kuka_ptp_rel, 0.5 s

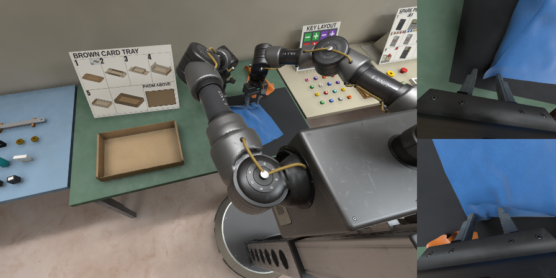R joints 88 -15 -131 45 -63 34 -34, 570 -8 814, -17 -1 -98, -16 99 2, 50. L joints 90 10 -125 67 -60 19 69, 581 176 803, -12 0 -99, -98 -16 12, 40. Torso joints 736. Base. Camera -11 393 1606, 46 -15 -88, -22 -97 4

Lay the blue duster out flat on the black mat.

R: PTP_REL {A1 6.98, A2 7.02, A3 9.36, A4 15.77, A5 -1.05, A6 -16.31, A7 12.08}
L: PTP_REL {A1 5.91, A2 4.61, A3 3.52, A4 10.22, A5 0.09, A6 -9.30, A7 4.31}
